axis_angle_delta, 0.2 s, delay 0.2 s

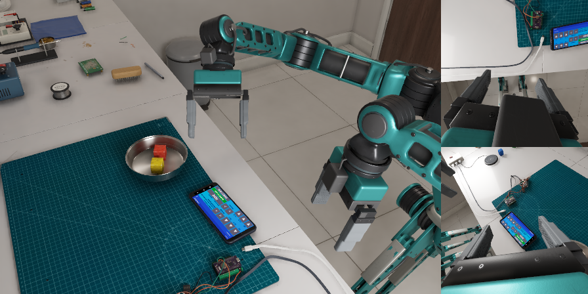R 535 -299 189, 33 64 -69, 89 -46 0, 94. L 455 -25 162, 21 -6 -98, -26 -96 0, 94. Camera 837 321 726, -34 -69 -64, -89 45 -1

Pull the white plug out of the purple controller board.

right position: -0.7 -0.8 0.8; rotation: -0.29 0.14 -0.95 2.1
left position: -1.1 1.4 1.3; rotation: 0.32 0.63 0.71 0.7
